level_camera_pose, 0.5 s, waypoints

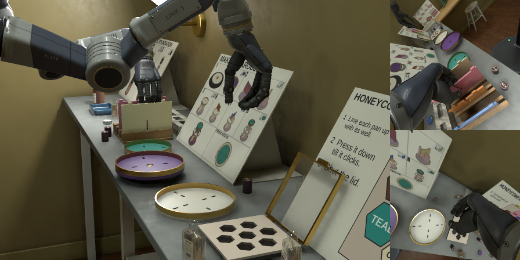R 87 201 1013, -35 93 -6, 92 36 17, 15, tips 15 32 124, 21 62 126, 4 62 125, -13 63 121, -28 65 109. L -163 323 1549, 0 100 0, -24 0 97, 16, tips 15 -31 124, 21 -63 126, 4 -62 125, -12 -63 122, -27 -65 109. Base. Camera 431, 0 25 97, 100 0 0
R522550503465593494592536517015t500500500i500500500m500500500r500500500l500500500 L459581637500600500476500597016t500500500i500500500m500500500r500500500l500500500 B500500500

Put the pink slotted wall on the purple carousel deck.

R522550503465593494592536517016r500499500 L459581637500600500477500597000t501490499i500506499m500505500r500503500l500498500
